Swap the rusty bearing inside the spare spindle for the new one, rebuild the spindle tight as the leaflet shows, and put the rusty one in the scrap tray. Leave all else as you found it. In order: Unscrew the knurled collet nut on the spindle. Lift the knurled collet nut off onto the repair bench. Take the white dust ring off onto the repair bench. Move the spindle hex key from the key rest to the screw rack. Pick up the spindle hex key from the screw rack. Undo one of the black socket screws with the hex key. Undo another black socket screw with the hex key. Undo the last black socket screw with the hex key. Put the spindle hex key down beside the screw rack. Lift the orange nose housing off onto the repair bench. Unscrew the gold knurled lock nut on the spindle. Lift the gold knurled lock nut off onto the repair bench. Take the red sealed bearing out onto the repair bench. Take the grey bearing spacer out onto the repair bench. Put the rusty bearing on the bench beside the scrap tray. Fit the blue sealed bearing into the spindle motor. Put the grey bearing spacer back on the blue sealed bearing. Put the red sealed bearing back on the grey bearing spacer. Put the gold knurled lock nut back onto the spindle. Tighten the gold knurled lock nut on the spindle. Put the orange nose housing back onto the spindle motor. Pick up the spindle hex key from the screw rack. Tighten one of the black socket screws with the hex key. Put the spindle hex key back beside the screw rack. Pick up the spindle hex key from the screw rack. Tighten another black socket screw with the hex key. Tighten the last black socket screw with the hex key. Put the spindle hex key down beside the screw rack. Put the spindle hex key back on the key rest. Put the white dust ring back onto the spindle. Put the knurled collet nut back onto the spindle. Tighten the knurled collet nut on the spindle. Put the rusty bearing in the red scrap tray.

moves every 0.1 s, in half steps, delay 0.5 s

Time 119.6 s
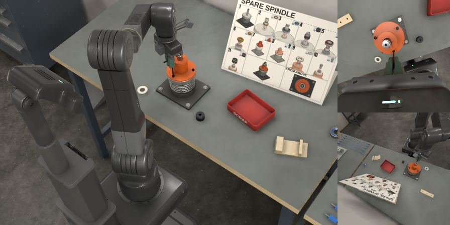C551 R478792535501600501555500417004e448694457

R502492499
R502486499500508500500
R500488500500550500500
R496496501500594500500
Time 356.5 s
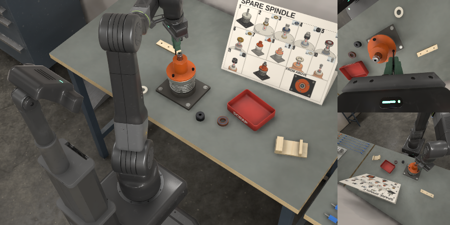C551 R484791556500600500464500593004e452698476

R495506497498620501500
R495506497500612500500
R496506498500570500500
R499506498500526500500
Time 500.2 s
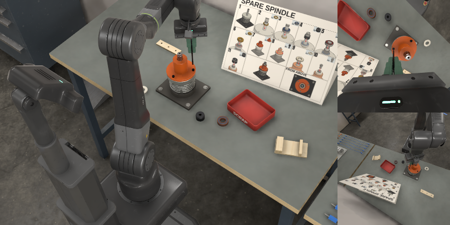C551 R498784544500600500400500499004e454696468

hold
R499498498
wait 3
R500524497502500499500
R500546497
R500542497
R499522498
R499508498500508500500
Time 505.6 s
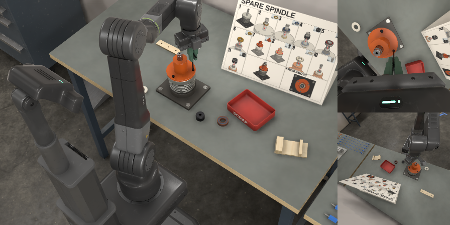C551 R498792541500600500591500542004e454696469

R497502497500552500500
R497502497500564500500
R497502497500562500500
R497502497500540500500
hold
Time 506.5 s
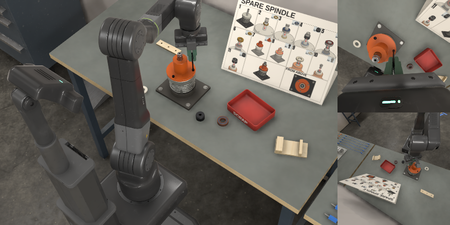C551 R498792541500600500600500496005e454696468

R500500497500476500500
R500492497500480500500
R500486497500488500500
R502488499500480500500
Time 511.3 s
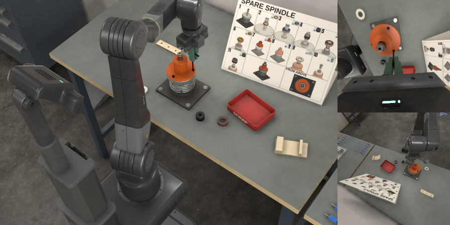C551 R499792541500600500575500566005e454696469

R502496499503436500500
R502474499502434499500
R503448500500440500500
R504434505500428500500
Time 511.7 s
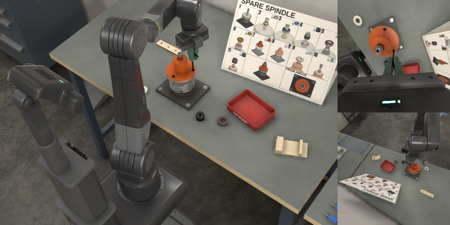C551 R499792541500600499584501555006e454696469

R502436509500410500500
R491448518500404500500
R481462527500404500500
R467480533500402500500
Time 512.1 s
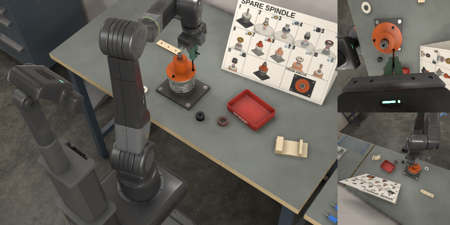C551 R499788542500600500556500583005e454696468

R459492532500398500500
R455504533500398500500
R453512532500400500500
R458522528500408500500
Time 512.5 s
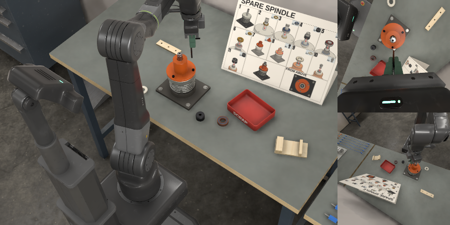C551 R499777544500600500503500600004e453695466

R464530523500420500500
R476536512498442501500
R488536505501464502500
R497522500501482502500
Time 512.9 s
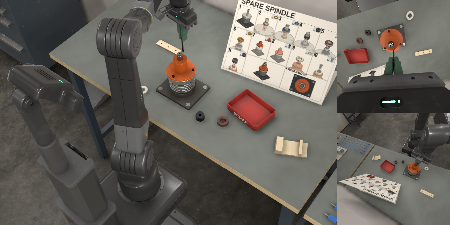C551 R489775552500600500427500569004e452696469

R500506497
hold
hold
R502524499
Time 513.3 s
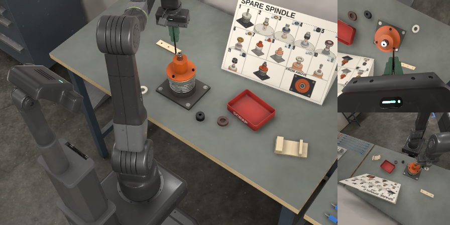C551 R483781556500600499403500526004e451697474

R502546499
R502540499
R500522497502502499500
R500508497502510499500
R502506496500518500500
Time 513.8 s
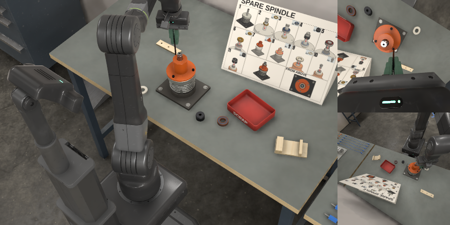C551 R483784557500600500402500518004e451697474

R502506496498532501500
R502506496497544500500
R502506496497550500500
R502502496500548500500
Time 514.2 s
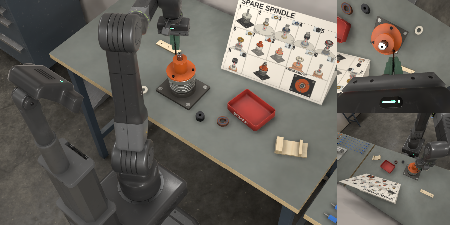C551 R483791557500600500402500519004e452698477

R502500496500530500500
hold
hold
R502500496500534500500
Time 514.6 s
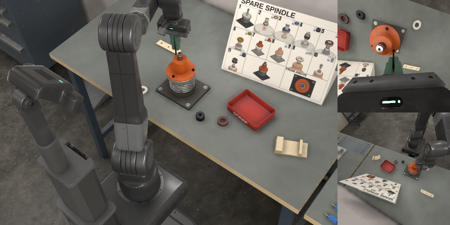C551 R483791557500600501407500536004e452698477

R502500496500560500500
R502500496501548502500
hold
R502500496500508503500
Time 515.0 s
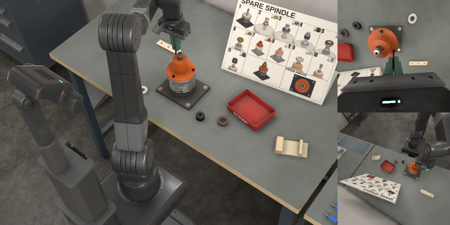C551 R483792557500600500419500558005e452698477

hold
hold
R500500497501480502500
R499500498501456502500
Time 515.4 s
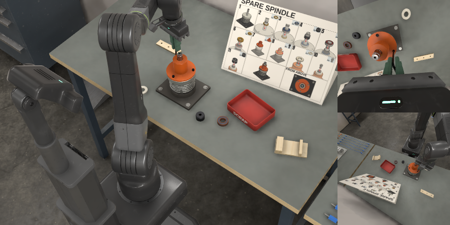C551 R483792556501600500436501577008e452698477

R498500501501448502500
R498496501501452502500
R500480503500472500500
R500464506
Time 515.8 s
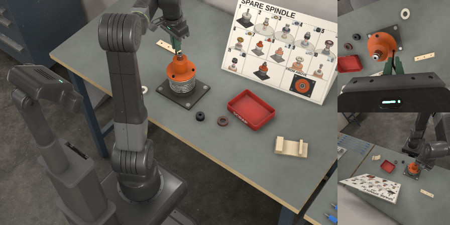C551 R484792556501600500438501578008e452698477

R495462522
R491472542500504500500
R487490566500506500500
R484506584501506502500
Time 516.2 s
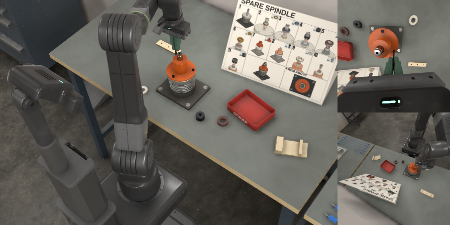C551 R483792556500600500416500555005e452698477

R480522598501506502500
R479534602502508499500
R479544602502510499500
R480552598503508500500
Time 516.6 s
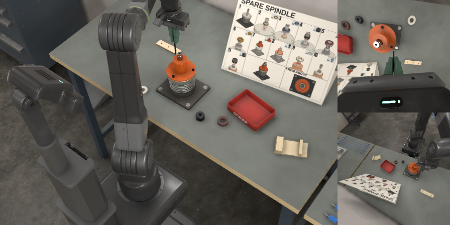C551 R483785560500600500412500548004e451698479

R483558588503508500500
R485562575503508500500
R490562556
R493558538500502500500
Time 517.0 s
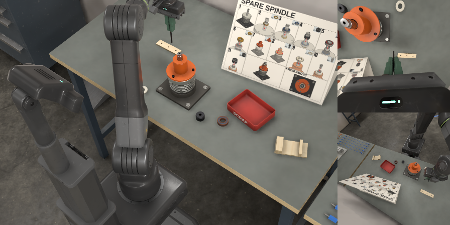C551 R478789582500600499415501553004e452706497

R496548517500502500500
R498538504
R500520497
hold
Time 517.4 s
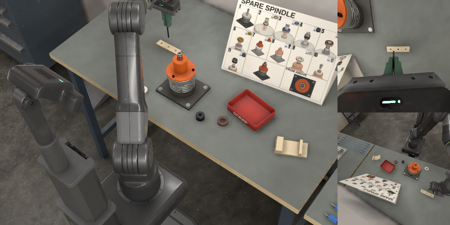C551 R474801601500600500419500559004e451718515

hold
hold
hold
hold
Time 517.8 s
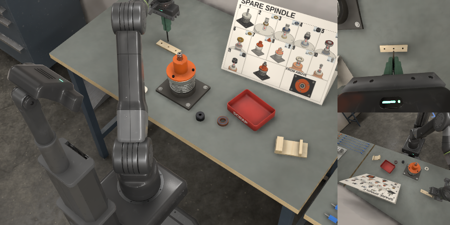C551 R473812607500600499420500560004e451724522

hold
R502498496
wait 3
R497494497
R497496497
R499510496
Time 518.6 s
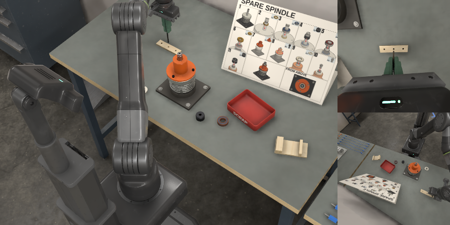C551 R474813607500600500420500560004e451724522

R499526496
R500520497501502502500
hold
hold
R500498497
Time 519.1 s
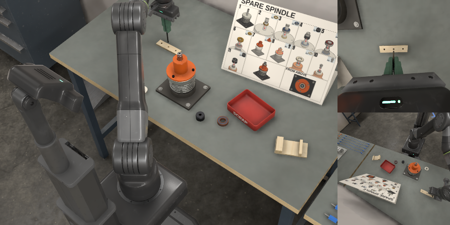C551 R473813607500600500420500560004e451724522

R500500497
R500504497500498500500
R500508497
R500508497
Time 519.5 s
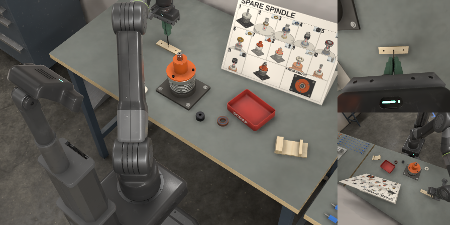C551 R473817606499600500420500560004e451725523

hold
hold
hold
hold
R500500500
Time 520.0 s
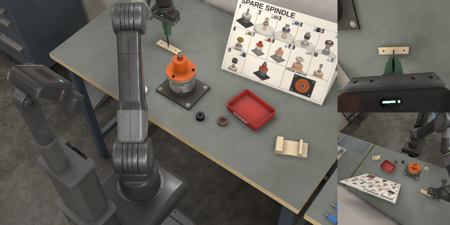C551 R473818606499600500420500560004e451725523

R500502500
R500506497
R500508497
R500510497
R500508497
hold
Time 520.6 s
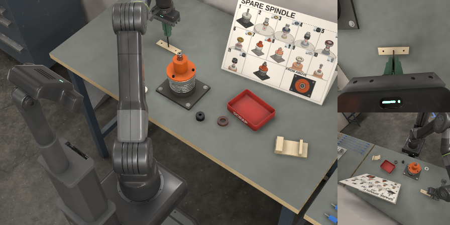C551 R473819607499600500420500560004e451725523

hold
hold
R500498497500500500530
hold
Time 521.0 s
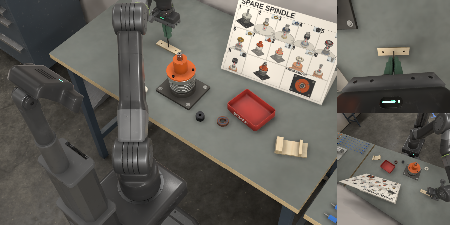C551 R473821607499600500420500560004e451726524

hold
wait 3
R500486497
R500462497
R500440497502502499500
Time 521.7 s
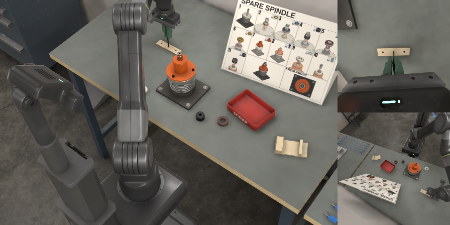C551 R473821607499600500420500560019e451726524

R499436498505506493500
R494448502510512487500
R486474509516524479500
R482498513521532469500
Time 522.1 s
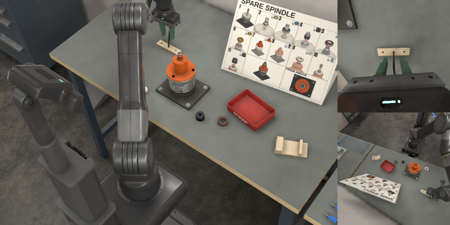C551 R473821607499600500420500560034e451726524

R482510513522536463500
R485512507520538462500
R488514505518538459500
R490514503514536457500
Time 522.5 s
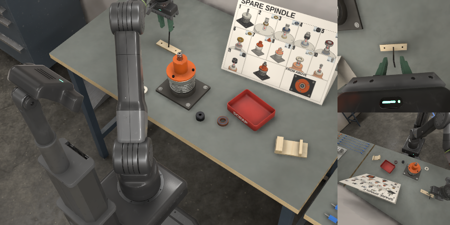C551 R473809607505600503423501563034e449721519

R491516502511536457500
R493514501508538457500
R493516501504538458500
R495518497501538457500
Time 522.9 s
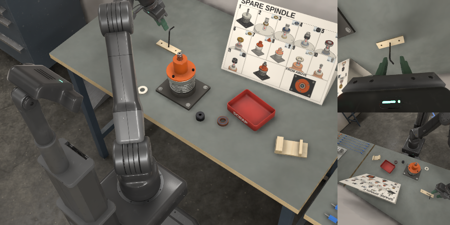C551 R469810610531594513443508582034e441720517

R498522494497538456500
R504524492495534460500
R515522490494526471500
R521516488496516483500
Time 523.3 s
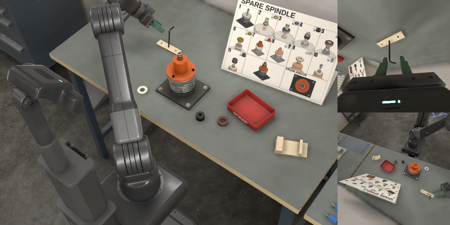C551 R467813611562578507471514595034e432728524

R516506491
R503500495499502498500
hold
hold
